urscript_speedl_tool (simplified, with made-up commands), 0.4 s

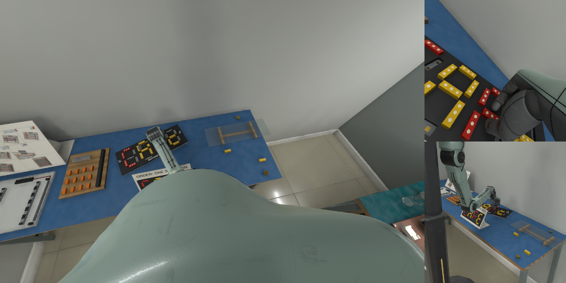R -367 828 493, 1 100 1, -51 0 86, 8, tips 20 38 148, 21 77 149, 8 53 85, -13 49 76. Base. Camera 863, 0 86 51, 100 0 0

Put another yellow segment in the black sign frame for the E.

speedl(in_tool([-0.006, -0.003, -0.082, 0.00, 0.00, 0.00]), a=5)
rq_move(239)
set_thumb([0.000, -0.003, 0.001])
set_index([0.002, 0.000, 0.002])
set_middle([-0.001, 0.002, -0.002])
set_ring([0.000, 0.002, -0.001])
set_base([0.000, 0.000, 0.000])
